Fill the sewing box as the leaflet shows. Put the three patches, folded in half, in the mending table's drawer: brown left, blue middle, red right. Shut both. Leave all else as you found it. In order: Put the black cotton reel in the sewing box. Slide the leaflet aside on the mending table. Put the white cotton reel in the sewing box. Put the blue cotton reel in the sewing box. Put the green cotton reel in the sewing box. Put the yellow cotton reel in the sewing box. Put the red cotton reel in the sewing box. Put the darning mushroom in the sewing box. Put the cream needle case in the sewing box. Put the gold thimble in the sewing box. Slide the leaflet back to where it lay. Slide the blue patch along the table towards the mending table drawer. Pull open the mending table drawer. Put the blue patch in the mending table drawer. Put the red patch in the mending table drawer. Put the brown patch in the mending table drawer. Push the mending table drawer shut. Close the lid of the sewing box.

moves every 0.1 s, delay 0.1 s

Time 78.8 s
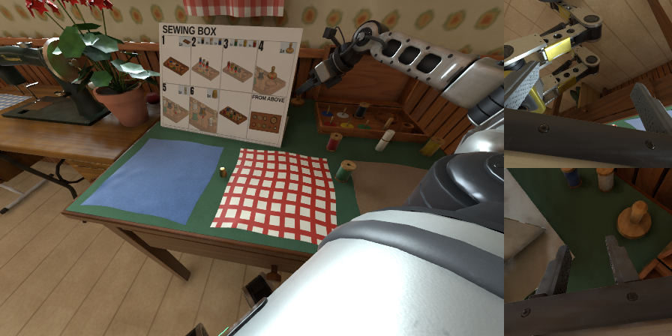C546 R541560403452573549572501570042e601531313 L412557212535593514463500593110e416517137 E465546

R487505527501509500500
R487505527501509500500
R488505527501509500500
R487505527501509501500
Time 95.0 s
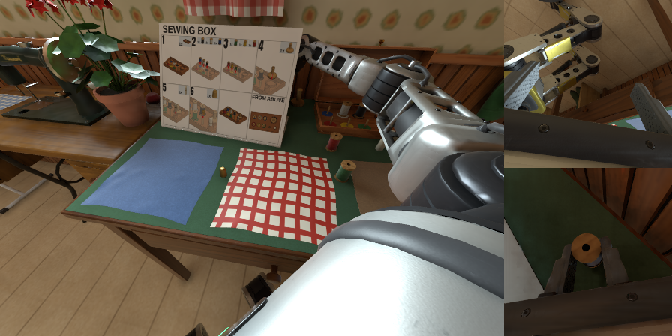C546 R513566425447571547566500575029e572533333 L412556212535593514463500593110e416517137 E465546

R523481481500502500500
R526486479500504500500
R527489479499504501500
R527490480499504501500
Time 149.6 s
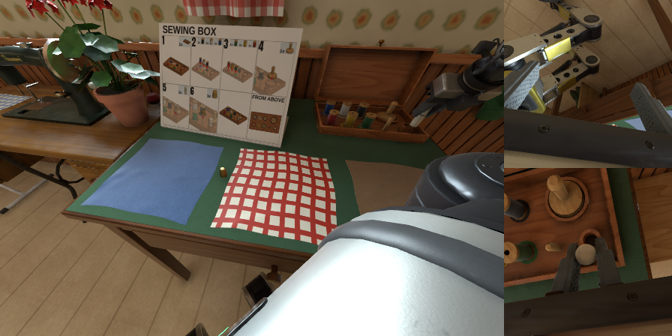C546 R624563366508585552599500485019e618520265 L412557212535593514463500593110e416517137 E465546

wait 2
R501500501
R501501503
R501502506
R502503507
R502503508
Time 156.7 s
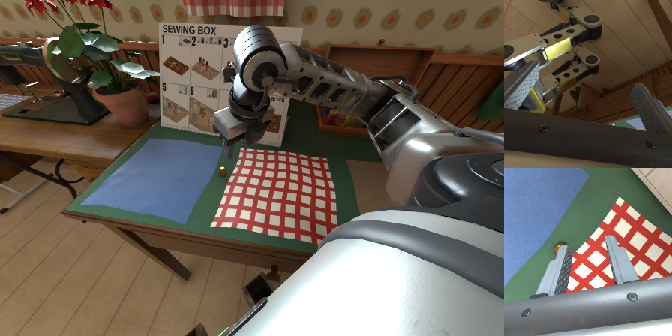C546 R489569328478594525574500567041e568541334 L412556212535593514463500593110e416517137 E465546

R484506484e483496506
R491504490e490495503
R496502496500500501503e497498501
hold
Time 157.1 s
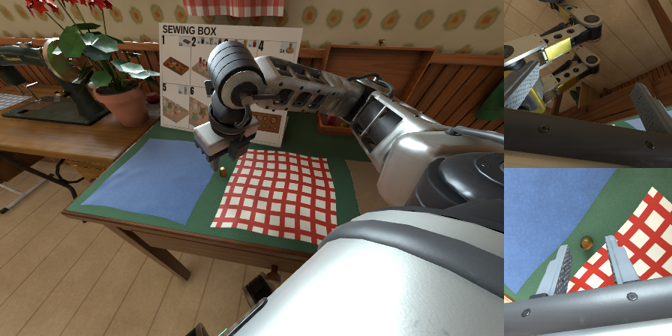C546 R482572322478594525574500567041e558541337 L412557212535593514463500593110e416517137 E465546

R500500500500500500496
hold
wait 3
R500501500
R500503500499500500503
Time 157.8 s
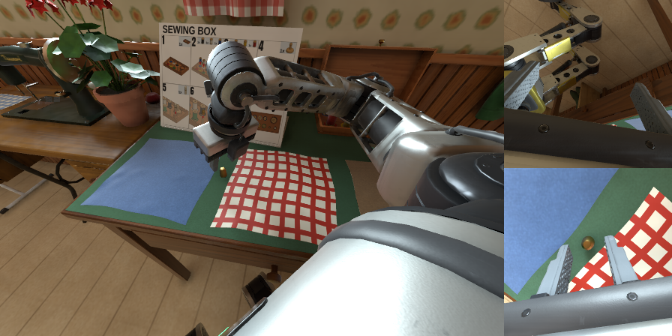C546 R482572322477594525574500567040e557541337 L412556212535593514463500593110e416517137 E465546

R499507500
R498509501500500500496
R498511501
R498512500500500500496
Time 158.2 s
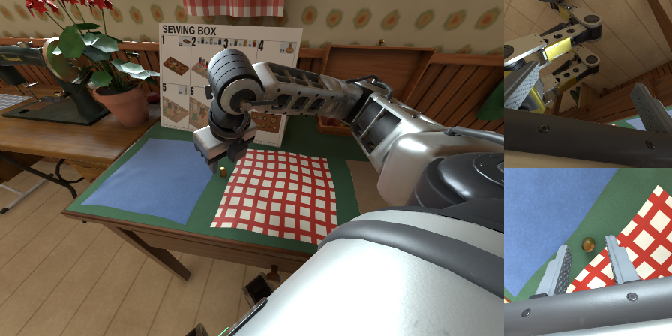C546 R482574322477594525574500567039e558542337 L412556212535593514463500593110e416517137 E465546

R499512500
R499511500500500500497
R499508500
R499504500
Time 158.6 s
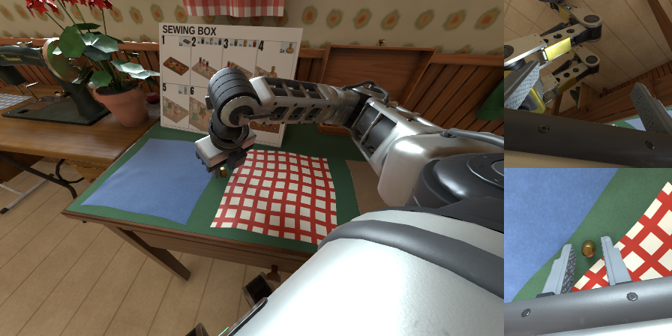C546 R481579322478594525574500567032e558545336 L412556212535593514463500593110e416517137 E465546

hold
hold
hold
R500500500500500500497
hold
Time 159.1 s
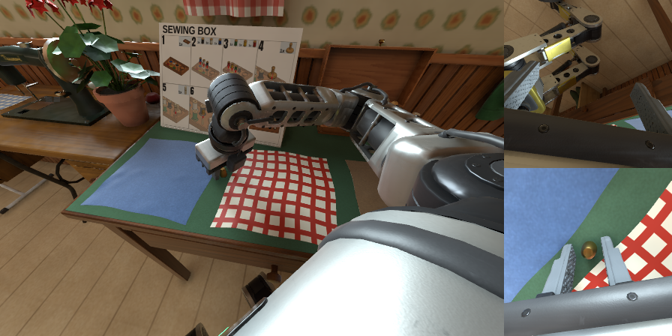C546 R481580322477594525574500567031e558545336 L412556212535593514463500593110e416517137 E465546

R500500500500500500497
hold
R500500500500500500497
hold
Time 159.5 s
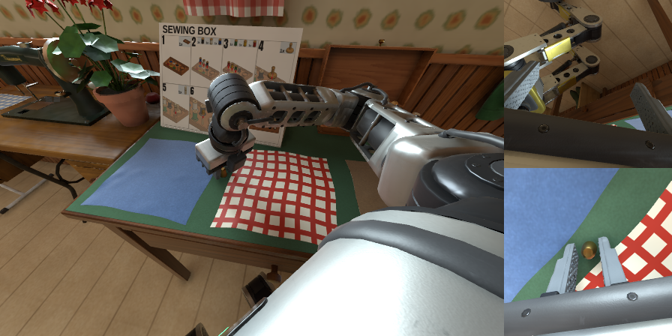C546 R481580322477594525574500567026e558545336 L412556212535593514463500593110e416517137 E465546

R500500500500500500497
hold
R500500500500500500497
hold
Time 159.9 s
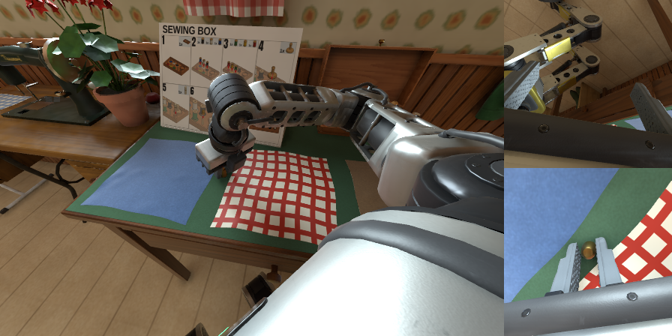C546 R481580322477594525574500567018e558545336 L412556212535593514463500593110e416517137 E465546

R500500500500500500497
hold
hold
R500500500500500500497
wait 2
R501496500
R502491501
R505485504
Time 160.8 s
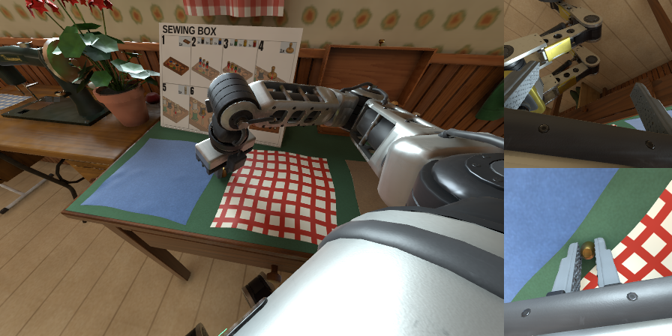C546 R481580322477594525574500567017e558545336 L412556212535593514463500593110e416517137 E465546

R510481508
R519482515
R527484521
R532488521
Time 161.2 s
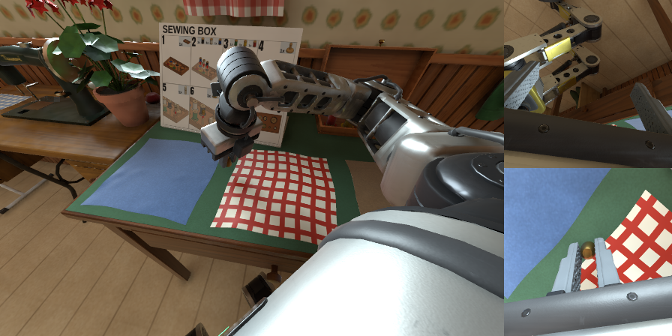C546 R486573326477594525574500567017e564541336 L412557212535593514463500593110e416517137 E465546

R534492519
R536495517
R538496517
R539496517
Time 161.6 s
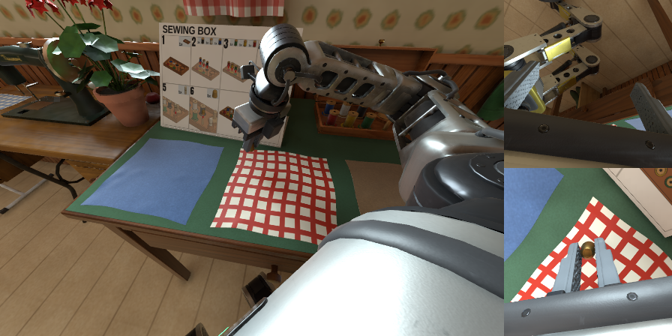C546 R501569335477594525574500567017e582537328 L412556212535593514463500593110e416517137 E465546

R539495516
R539494513500503500500
R540495510500505500500
R540496509500507500500
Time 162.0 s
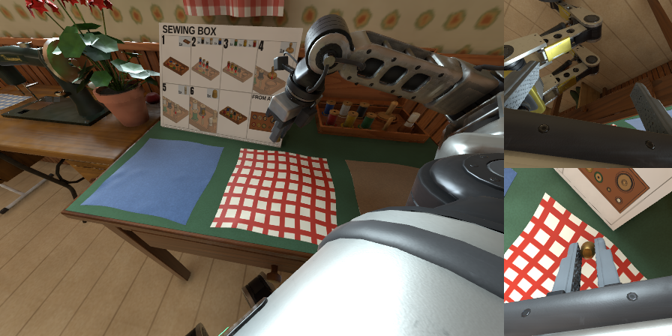C546 R518566342478594525575501566017e599531315 L412556212535593514463500593110e416517137 E465546

R541497509500508499500
R541498509500508499500e521490465
R541498508500509500500
R541497508500509500500
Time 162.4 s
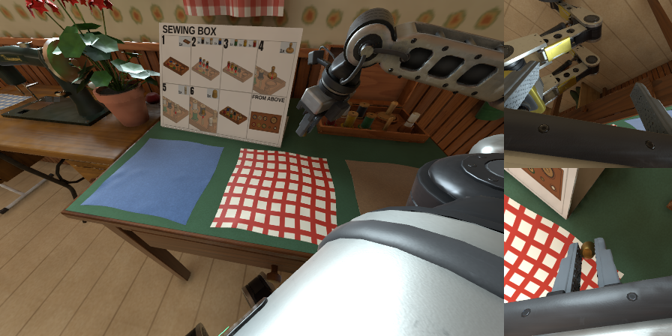C546 R536565346481594527582500557017e610525299 L412557212535593514463500593110e416517137 E465546

R541497508500508500500
R541497507500508500500
R541496507500509500500
R541497507500510499500
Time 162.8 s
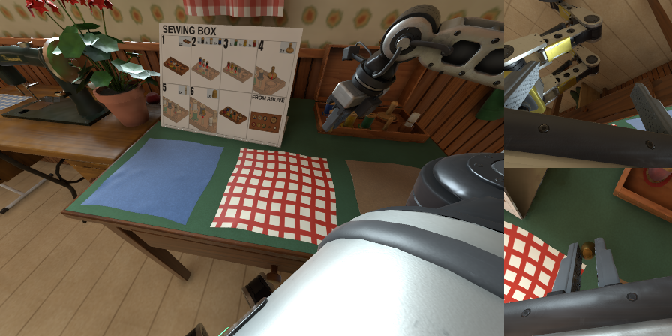C546 R556563350484594530590501545017e616521282 L412557212535593514463500593110e416517137 E465546

R542498508500511499500e504498480
R542498508500513500500e503500483
R542499508500514500500
R542499509500514499500
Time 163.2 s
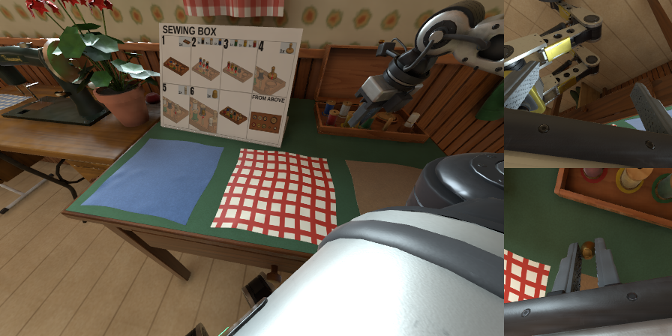C546 R572563353489594532595501530017e617520275 L412557212535593514463500593110e416517137 E465546

R542499509500514499500
R542500509501514500500
R540500510501514500500
R537501513500514499500e500501503
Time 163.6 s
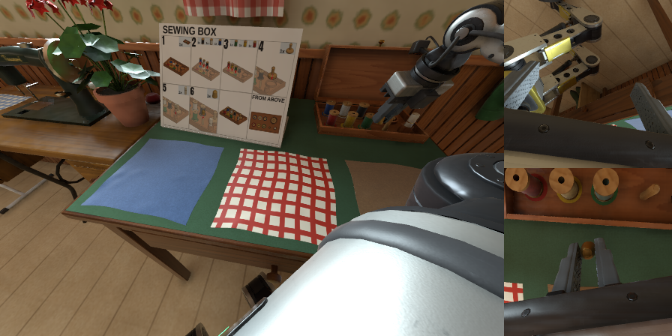C546 R591562357496594534600500509017e618519271 L412557212535593514463500593110e416517137 E465546

R534502517500513499500e499502511
R527503521500510500500e498501517
R520504522500508500500e498503518
R513503517500506499500
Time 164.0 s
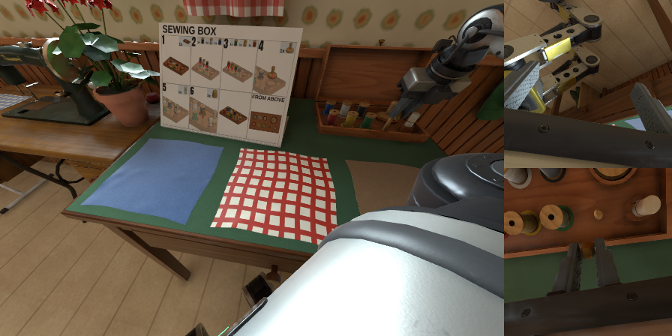C546 R606563364503594533600500491017e617519275 L412556212535593514463500593110e416517137 E465546

R508502510
R503500505500501500500
hold
hold
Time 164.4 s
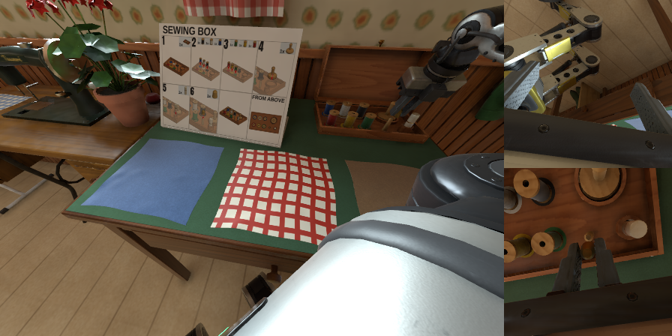C546 R610564369505594533599500485017e616520280 L412557212535593514463500593110e416517137 E465546

hold
R500501500
R501501501
R501502502
R501503503
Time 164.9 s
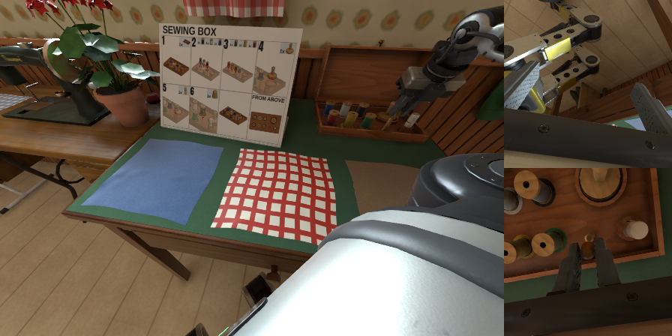C546 R610564370505594533599500485017e616520280 L412557212535593514463500593110e416517137 E465546

R501503503
R502503504
R502504504
R501505504
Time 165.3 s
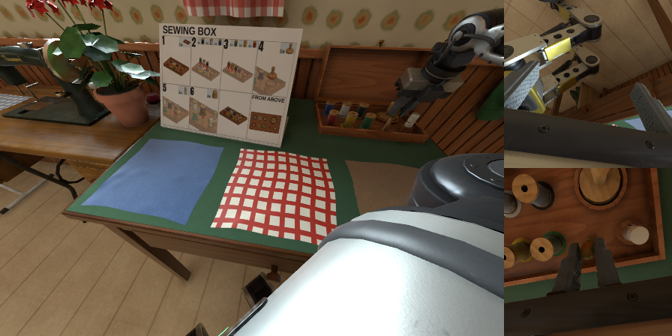C546 R610566371505594533599500485017e616520282 L412557212535593514463500593110e416517137 E465546

R501505503
R501505501
R501506500
R500506500
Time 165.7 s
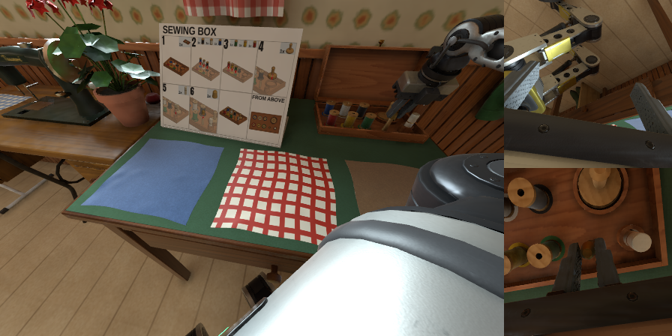C546 R611568372505594533599500485017e616520283 L412557212535593514463500593110e416517137 E465546

R500505500
R500505500
R500504500
hold
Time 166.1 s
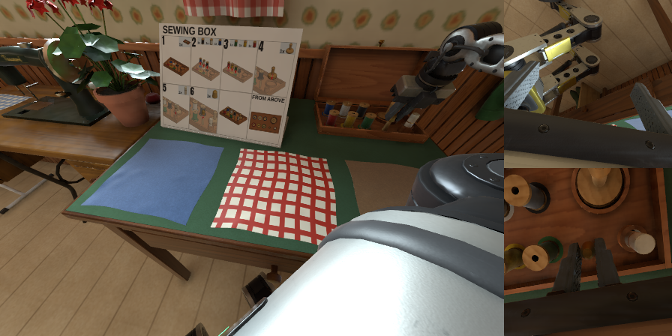C546 R611570372505594533599500485017e616521282 L412557212535593514463500593110e416517137 E465546

hold
hold
R500501500
R500502500
R500502500
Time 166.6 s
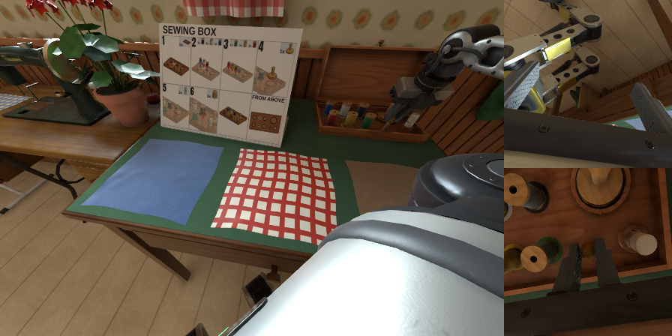C546 R611571372505594533599500485017e616521282 L412557212535593514463500593110e416517137 E465546

R500503499
R500503499
R500503500
R500503500
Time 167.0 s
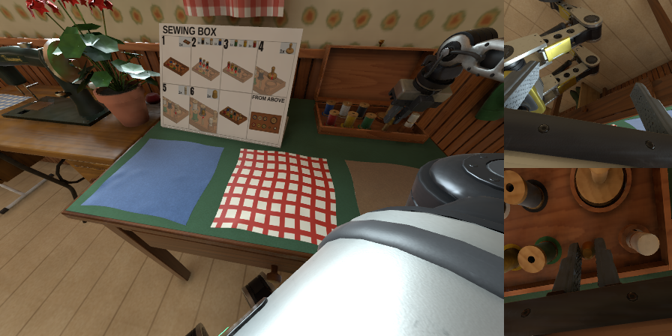C546 R611573372505594533599500485017e616521282 L412557212535593514463500593110e416517137 E465546

hold
R500501500
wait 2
R500501500500500500513
hold
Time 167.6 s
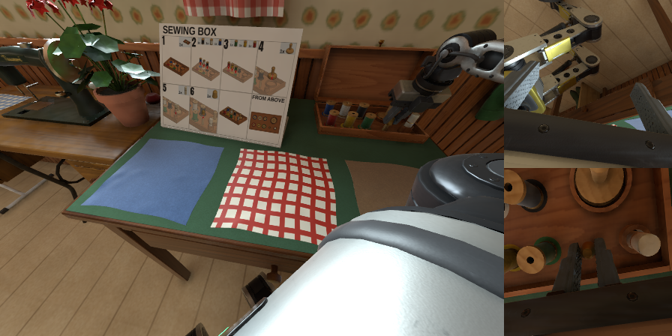C546 R611573372505594533599500485017e616521282 L412557212535593514463500593110e416517137 E465546

hold
hold
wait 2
R500496500
R499491499
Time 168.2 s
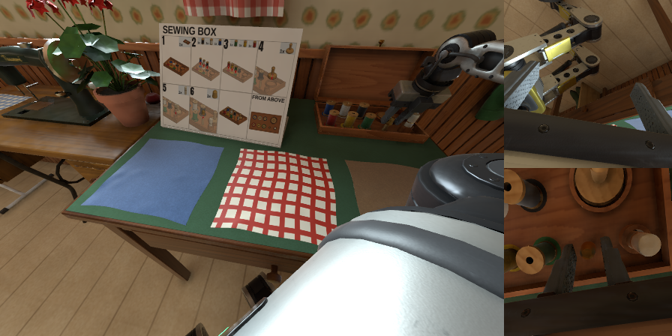C546 R611573372505594533599500485030e616521282 L412557212535593514463500593110e416517137 E465546

R498484498501500500500
R496479498502498500504
R492477499504495500500
R488476500506492500500e502503491
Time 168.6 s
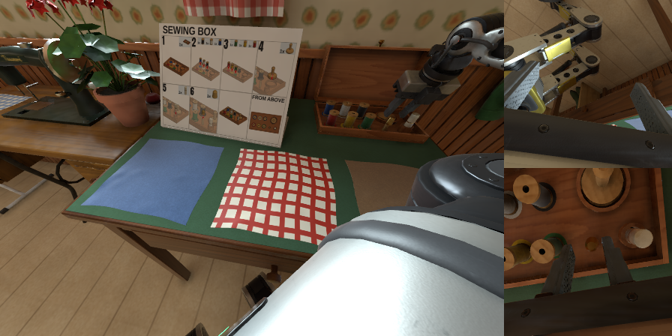C546 R609564371504593536599500489034e616519280 L412557212535593514463500593110e416517137 E465546

R486477500508489500500
R485478500509488501500
R485479500509489502500
R484480500509489502504
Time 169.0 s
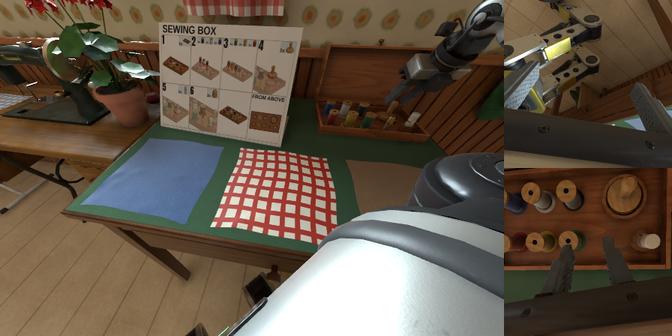C546 R603555371497588547600502503034e617520276 L412556212535593514463500593110e416517137 E465546

R485482500508489502500
R487484500507491502497
R491489500505494502500
R495494500503496502500
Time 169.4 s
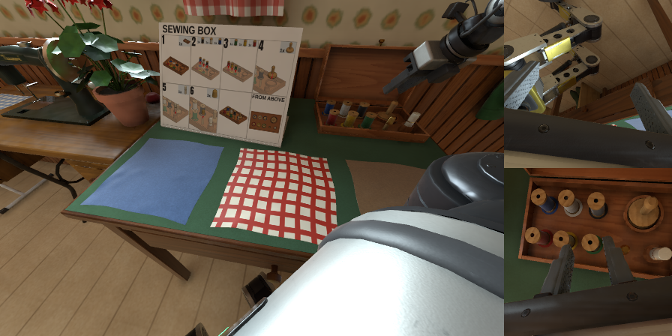C546 R597547371486582556598504519035e618522273 L412556212535593514463500593110e416517137 E465546

R498498501
hold
R500500500
hold
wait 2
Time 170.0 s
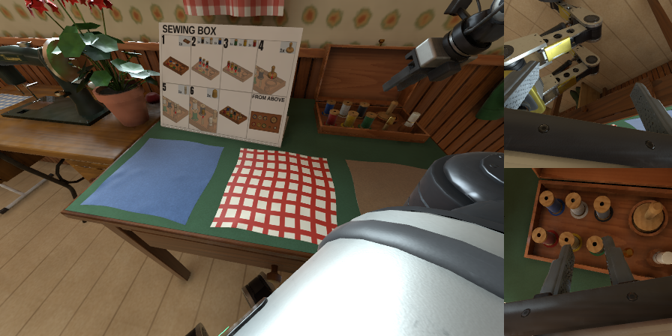C546 R596546371484581556598504521035e618523272 L412556212535593514463500593110e416517137 E465546

R498500500501499500500
R495500500502497501500
R489499499504495503500
R484499499505493504500
R481499499506490506500
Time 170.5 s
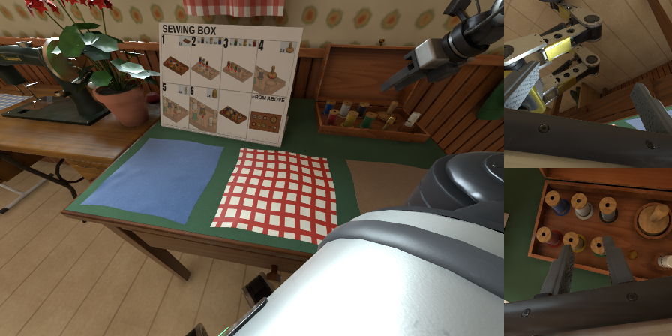C546 R594546371480579558597506525035e618524271 L412556212535593514463500593110e416517137 E465546

R477498499507489507500
R476498498507488508500e501515498
R476499498506488508500e502517499
R476499498506488508500
